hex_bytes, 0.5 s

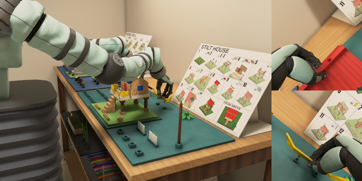R 114 332 1047, -17 98 14, 91 10 41, 0, tips 13 32 104, 17 45 105, 3 45 105. L 15 304 1244, 4 100 2, -88 4 -47, 8, tips 13 -29 104, 18 -50 105, 3 -49 105. Base. Camera 388, 0 28 96, 100 0 0

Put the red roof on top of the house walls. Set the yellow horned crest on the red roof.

81C7D26767DB80B7FAFEC80080080080080080080080080080F832660800800800FFF800800800800800800800800800800800800
